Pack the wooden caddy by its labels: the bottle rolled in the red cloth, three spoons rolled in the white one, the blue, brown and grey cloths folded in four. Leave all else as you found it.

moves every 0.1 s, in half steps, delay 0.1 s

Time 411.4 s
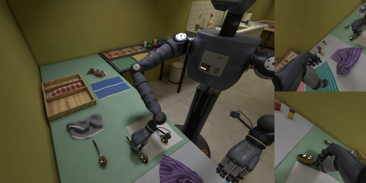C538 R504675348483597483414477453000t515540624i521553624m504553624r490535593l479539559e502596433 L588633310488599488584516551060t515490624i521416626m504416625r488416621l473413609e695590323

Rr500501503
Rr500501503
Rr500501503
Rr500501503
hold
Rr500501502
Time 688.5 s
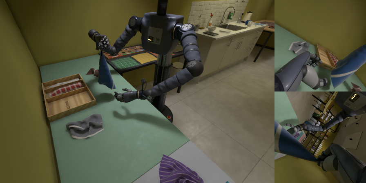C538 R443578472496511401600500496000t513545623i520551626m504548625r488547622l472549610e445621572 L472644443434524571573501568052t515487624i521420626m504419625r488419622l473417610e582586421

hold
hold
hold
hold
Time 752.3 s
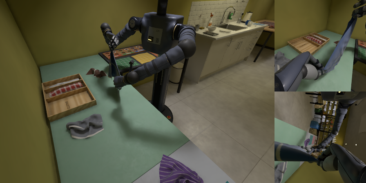C538 R455586491477553418594490467000t514545624i520552626m504548625r488547622l472549610e441610596 L475630451507575565600497493000t515460625i521449626m504452625r487453621l472451609e564556420

R487506507513526489500 L498490495488494501500
R487506507512526486500 L497488496487494502500
R486508506512526486500 L497490496487494502500
R486508506512526486500 L497488496487494502500
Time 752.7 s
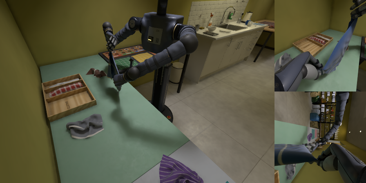C538 R451588493467564431583485446000t514545624i520552626m504548625r488547622l472549610e440607599 L474628450502582557600498499000t514459625i521449626m504452625r487453621l472451609e565550420

R488506505512526486500 L497488496487494502500
R488508505511526488500 L497488496487494502500
R486508506511526488500 L496488495488492501500
R486508506512526486500 L496488495488492501500
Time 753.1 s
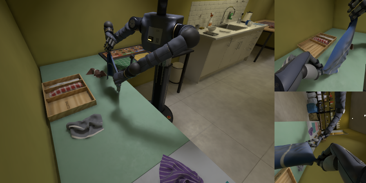C538 R448590494462572443570483431000t514545624i520552626m504548625r488547622l472549610e438605599 L473626448499586551600499503000t514459625i521449626m504452625r487453621l472451609e564543421

R487508504512526486500 L496488498487494502500
R487508504510526485500 L496488498487494502500
R487508504507526486500 L496488498487494502500
R487510504506528485500 L496488500487494502500
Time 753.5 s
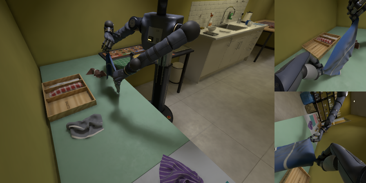C538 R445592496460581457553481417000t514545624i520552626m504548625r488547622l472549610e436604597 L472623448495591542600502508000t514459625i521449626m504452625r487453621l472451609e563535423

R488510505504528484500 L496488500488494501500
R488510505501526485500 L496488500488494501500
R487510504501526485500 L494488499487494502500
R485510503504528484500 L496488500487494502500
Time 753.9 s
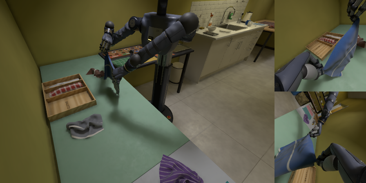C538 R442595497463586466532478408000t514545624i520552626m504548625r488547622l472549610e437606596 L471621447492594533599504513000t514459625i521449626m504452625r487453621l472451609e560528427

R485510503504528484500 L496486498487494502500
R487510502504526484500 L496486500488494501500
R487510502504526484500 L494486499488494501500
R487510504501526485500 L494486499487494502500
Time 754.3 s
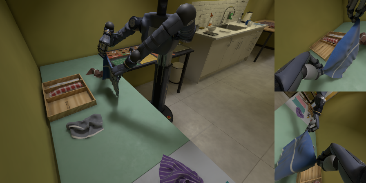C538 R439598498468592476509478403000t514545624i520552626m504548625r488547622l472549610e437607594 L469618446489596524598507517000t514459625i521449626m504452625r487453621l472451609e556520433

R487512504500526487500 L493486501488494505500e492480516
R489510503502524488500 L496488500489494503500e503492504
R490510502499524488500 L497488496488492501500e504494502
R488512501497528489500 L499488497487492500500e501490507
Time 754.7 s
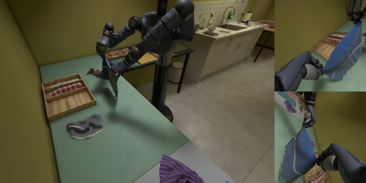C538 R436600499474595482488478403000t514545624i520552626m504548625r488547622l472549610e438609592 L468615446486598515597511521000t514459625i521449626m504452625r487453621l472451609e556516435

R487514502497530489500 L496488503487494500500e497488510
R487512504495528488500 L493486505487494502500
R487512504495528488500 L492486503487494502500
R487514502497530489500 L493486501487492502500e493490510
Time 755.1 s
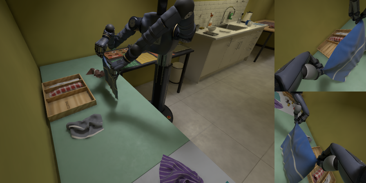C538 R433603500479596484465477409000t515544624i520552626m504548625r488547622l472549610e441613591 L467613446484599505596514524000t514459625i521449626m504452625r487453621l472451609e555514437

R488514501497530489500e516522483 L492484503487492502500e494492508
R488514501494528490500e516522483 L493486505487494502500e494494508
R487512502496526491500e512518486 L491486504487494502500e494496508
R487512502496524491500e509514487 L492488503488494501500e493498505
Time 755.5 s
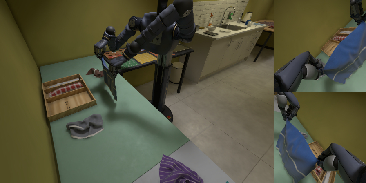C538 R431606500483597484445478420000t515544624i520552626m504547625r488547622l472549610e444617587 L465609446483598494594518528000t514459625i521449626m504452625r487453621l472451609e553513439

R491508500497520492500e508510489 L495490502491496500500e496500500
R496506500498514495500e505506491 L496494503495496502500e499504497
R498504499499508497500 L499496502497498501500
R500502500
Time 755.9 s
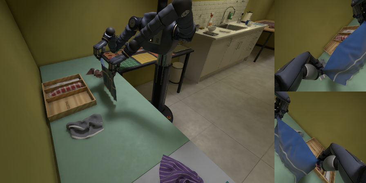C538 R429608500486598484435479427000t515544624i520552626m504547625r488547622l472549610e446619586 L464608446482598489593520530000t514459625i521449626m504452625r487453621l472451609e553513439

hold
hold
hold
hold
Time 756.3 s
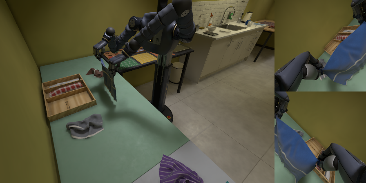C538 R429608500486598484435479427000t515544624i520552626m504547625r488547622l472549610e446619586 L464608446483598489593520530000t514459625i521449626m504452625r487453621l472451609e553513439

hold
L500500500
hold
hold
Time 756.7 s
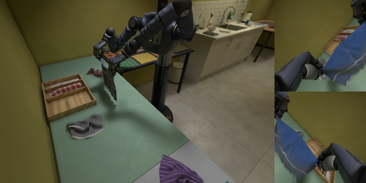C538 R429608500486598484435479427000t515544624i520552626m504547625r488547622l472549610e446619586 L464608446483598489593520530000t514459625i521449626m504452625r487453621l472451609e553513439

hold
hold
hold
R499500493500496500500 L510500503500494500500e507506490
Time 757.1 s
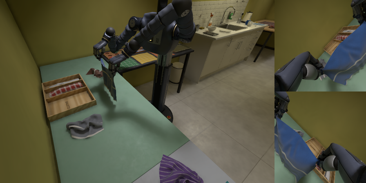C538 R429608500486598484435479427000t515544624i520552626m504547625r488547622l472549610e446619586 L464608446483598489593520530000t514459625i521449626m504452625r487453621l472451609e553513439

R498498483500492500500 L521498507500488500500e515508485
R498498474502486501500 L535498507500482500500e519508485
R497496467502480501500 L544498512501476498500e520510483
R496496464500478500500 L545498512501474498500e518512482
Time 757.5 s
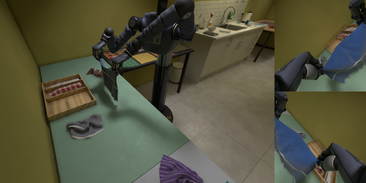C538 R429608495487598484443480420000t515544624i520552626m504547625r488547622l472549610e443618582 L471607448484598487589520542000t514459625i521449626m504452625r487453621l472451609e557515436

R496496464500478500500 L545498512501474498500
R499498463500478500500 L543498513501474498500
R499498463500478500500 L540498514501474498500
R502498462502478501500 L540500514501476498500
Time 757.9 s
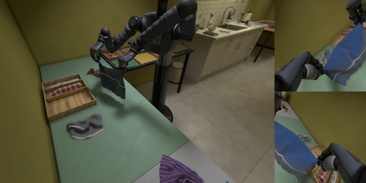C538 R428607486490598483457480412000t514545624i520552626m504547625r488547622l472549610e441616577 L481607451488598485579519559000t514459625i521449626m504452625r487453621l472451609e558515435

R503496463502480501500 L539498511501476498500
R506498463500480500500 L536498510501474498500
R507498461500478500500 L534500509501474498500e489502503
R508500463501478498500 L533500510499474497500e489514494
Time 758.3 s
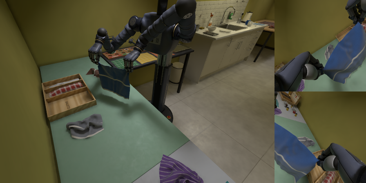C538 R429607478493598483472481406000t514545624i520552626m504548625r488547622l472549610e439614571 L489607453492598484566518573000t514458625i521449626m504452625r487453621l472451609e557514436

R510500464501478498500 L530500511501474498500e488516496
R514498464502480501500 L528500510501474498500e488518494
R518498466502480501500 L527500509501476498500e489522492
R518500466500480500500 L527502509501476498500e487518495
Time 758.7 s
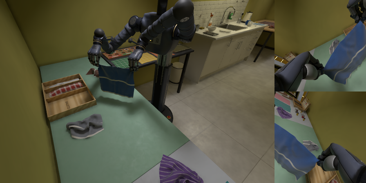C538 R432607470496599483488483402000t514545624i520552626m504548625r488547622l472549610e437613564 L496607455496599483551517585000t514458625i521449626m504452625r487453621l472451609e554518435

R520500465500480500500 L525500508500478500500e487504504
R521500464500482500500 L522500509500480500500e484490514
R521500464501482498500 L522500509501480498500e484488517
R521500464500482500500 L522502509501478498500e486496510
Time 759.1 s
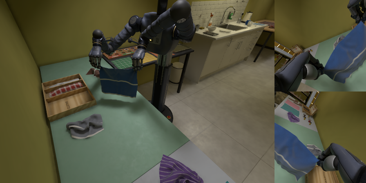C538 R437607462499599484502484401000t514545624i520552626m504548625r488547622l472549610e437611556 L501607457499599483536516592000t514458625i521449626m504452625r487453621l472451609e551518437

R524500463500482500500 L520502508502478501500e487502507
R525502461501484498500 L521502507502478501500
R524500458501484498500 L521502507501480498500
R526502459500482500500 L519502507501480498500
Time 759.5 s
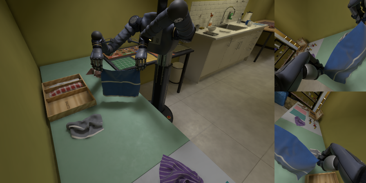C538 R442607453502599485515485402000t513545624i520552626m504548625r488547622l472549610e438610548 L506607459501599484520515597000t514458625i521449626m504452625r487453621l472451609e549518438

R526502459500482500500 L517502507500478500500
R526502459500482500500 L517502507502478501500
R527502458500482500500 L517502507503478499500
R528502456500482500500 L517504507501480498500
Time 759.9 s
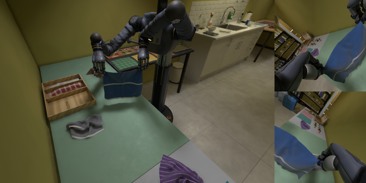C538 R448608444504599485529485405000t513545624i520552626m504548625r488547622l472549610e440607539 L510608461504599486504514599000t514458625i521449626m504452625r487453621l472451609e546520438

R528502456501482498500 L515504506500480500500
R528504456501482498500 L512504506502478501500
R529502454500484500500 L511504506503478499500
R527504458500484500500 L509502505501482498500
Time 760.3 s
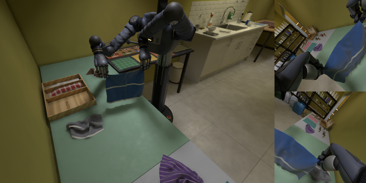C538 R455609434506599487541486410000t513545624i520551626m504548625r488547622l472549610e443604529 L513609462506599487488513598000t514458625i521449626m504452625r487453621l472451609e544521439

R523502465500486500500e508480468 L507502504500484500500
R518502473500490500500e499478479 L504502502500488500500
R512500481500494500500e498482487 L504502502500492500500
R506500492 L502502501500496500500
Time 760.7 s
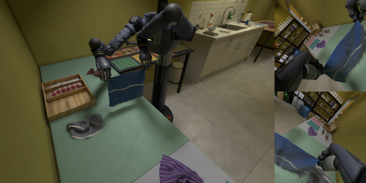C538 R459609427507599488549486414000t513545624i520551626m504548625r488547622l472549610e444599523 L514609463507599488478513597000t514458625i521449626m504452625r487453621l472451609e543522439

hold
hold
hold
hold
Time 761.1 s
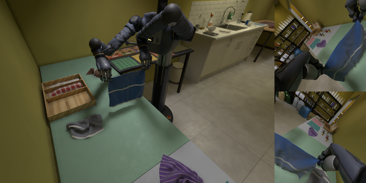C538 R459609427507599488549486414000t513545624i520551626m504548625r488547622l472549610e444599523 L514609463507599488478513597000t514458625i521449626m504452625r487453621l472451609e543522439

hold
hold
R500500500
hold
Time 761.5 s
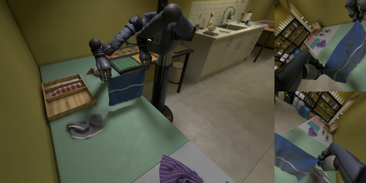C538 R459609427507599488549486414000t513545624i520551626m504548625r488547622l472549610e444599523 L514609462507599488478513597000t514458625i521449626m504452625r487453621l472451609e543522439

hold
hold
hold
hold
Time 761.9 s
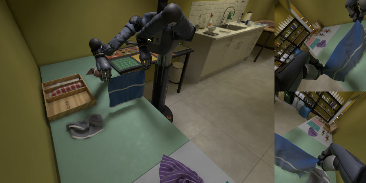C538 R459609427507599488549486414000t513545624i520551626m504548625r488547622l472549610e444599523 L514609462507599488478513597000t514458625i521449626m504452625r487453621l472451609e543522439

hold
hold
hold
hold
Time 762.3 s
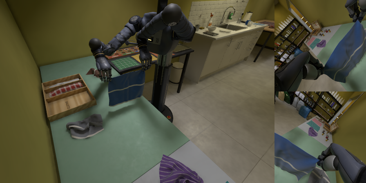C538 R459609427507599488549486414000t513545624i520551626m504548625r488547622l472549610e444599523 L514609462507599488478513597000t514458625i521449626m504452625r487453621l472451609e543522439

hold
hold
hold
hold
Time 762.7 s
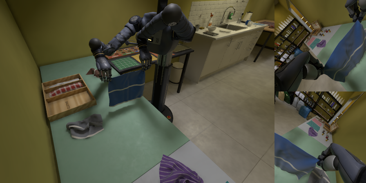C538 R459609427507599488549486414000t513545624i520551626m504548625r488547622l472549610e444599523 L514609462507599488478513597000t514458625i521449626m504452625r487453621l472451609e543522439

hold
hold
hold
hold
hold
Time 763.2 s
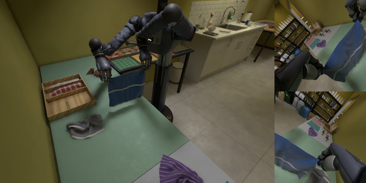C538 R459609427507599488549486414000t513545624i520551626m504548625r488547622l472549610e444599523 L514609462507599488478513597000t514458625i521449626m504452625r487453621l472451609e543522439

hold
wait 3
R500500500
R500508500 L502504501
R500516500500498500500 L501510503
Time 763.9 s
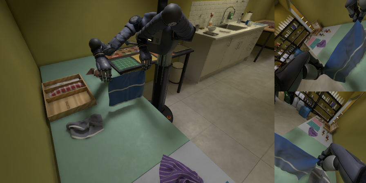C538 R459609427507599488549486414000t513545624i520551626m504548625r488547622l472549610e444600523 L514609462507599488478513597000t514458625i521449626m504452625r487453621l472451609e543523439

R499524502 L498516504501502498500
R496528503 L496518503501504498500
R495528506 L497518505
R496524507 L496516507500502500500
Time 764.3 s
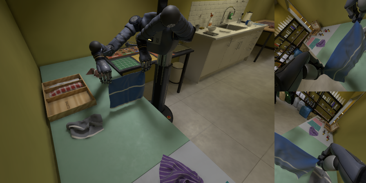C538 R458615428508599488549486414000t513545624i520551626m504548625r488547622l472549610e445602525 L513613463508599488480513597000t514458625i521449626m504452625r487453621l472451609e541525439

R494518511 L494514512500502500500
R492514516498500499500 L492512516498502499500
R486510522 L487510520
R482510527498500499500 L484510526498500499500e472522515
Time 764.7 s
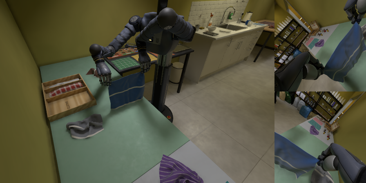C538 R457619430508599487549485414000t513545624i520551626m504548625r488547622l472549610e444605529 L512616466508599488482514597000t514458625i521449626m504452625r487453621l472451609e536528442

R483510527 L482510529e471540508
R482508527498500499500 L481510528498500499500e473548504
R483510527 L483510525e475552505
R484512526499500497500 L484512526498500499500e478552504
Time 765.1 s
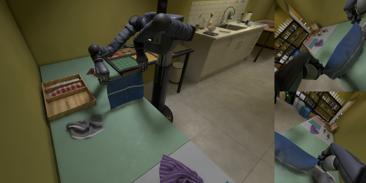C538 R453621436508599486549484414000t513545624i520551626m504548625r488547622l472549610e442607535 L508618472509599486482515597000t514458625i521449626m504452625r487453621l472451609e530537443

R486512522 L485514524e480554503
R486514522 L487514520e486552502
R487516520 L490516520e487546504
R488520519 L490518520e486538510
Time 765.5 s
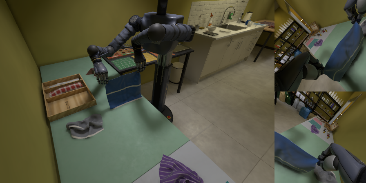C538 R450624442510598486549483414000t513545624i520551626m504548625r488547622l472549610e441609541 L505621477510598486482516597000t514458625i521449626m504452625r487453621l472451609e526549444

R488518519 L488520519
R487520520 L487520520
R487520520 L487520520
R490520520 L488520519
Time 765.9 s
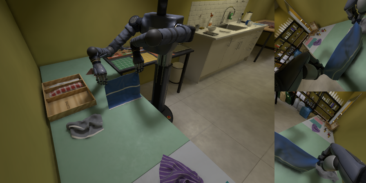C538 R447628446509598486549483414000t513545624i520551626m504548625r488547622l472549610e441612545 L502626481509598486482516597000t514458625i521449626m504452625r487453621l472451609e523554448

R489520517 L489520517
R489520517 L491520518e488524514
R488522519 L490520520
R488520519 L488520519
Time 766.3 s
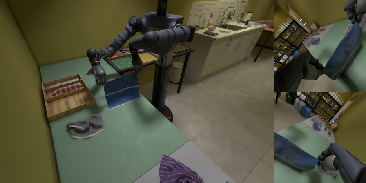C538 R444633450510598486549483414000t513545624i520551626m504548625r488547622l472549610e441613550 L499630485510598486482516597000t514458625i521449626m504452625r487453621l472451609e520558452

R488520519502500501500 L488520519502500501500
R490520520 L488520519e494530512
R491520518503500504500 L491520518504500502500
R489520517 L491520518
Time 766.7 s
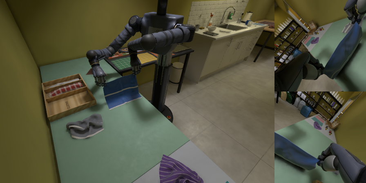C538 R441637454509599486549484414000t513545624i520551626m504548625r488547622l472549610e441614554 L497635489509599487482515597000t514458625i521449626m504452625r487453621l472451609e518564455

R488520519504500502500 L488520519504500502500e494522512
R488520519 L488520519e496530512
R489520517502498501500 L489520517501500503500
R489520517 L489520517503500504500
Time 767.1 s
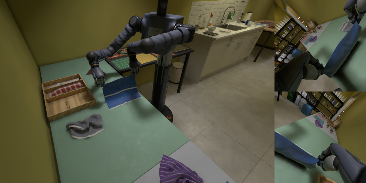C538 R438643458507599489550486414000t513545624i520551626m504548625r488547622l472549610e440615557 L494640494508599489482513597000t514458625i521449626m504452625r487453621l472451609e516569458

R491520518504500502500 L491522518e495522513
R489520517 L491520518502500501500e498530512
R490520515504500502500 L490518515502500501500e499524511
R491516513 L491516513504500502500e499518511
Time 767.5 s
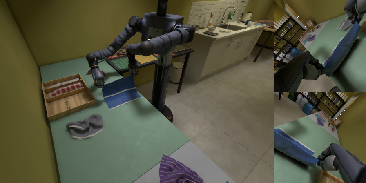C538 R436647462507599490550488414000t513545624i520551626m504548625r488547622l472549610e440616560 L492644497507599490482511598000t514458625i522449626m504452625r487453621l472451609e516574461

R494512511 L494512511e501516507
R496508507 L498508508
L498504504
hold
